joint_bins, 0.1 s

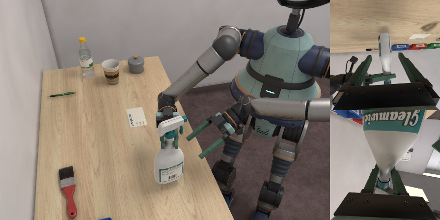R joints 115 -17 147 100 154 91 42, 624 -190 223, 84 54 -1, -54 84 0, 31. L joints 96 6 -107 97 -147 51 -94, 525 -139 152, 69 -49 -53, 57 82 0, 80. Torso joints 379. Camera 1237 154 969, -66 -39 -65, -51 86 0

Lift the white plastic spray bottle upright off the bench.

128 128 128 128 128 128 128 0 125 123 126 114 129 119 123 255 128
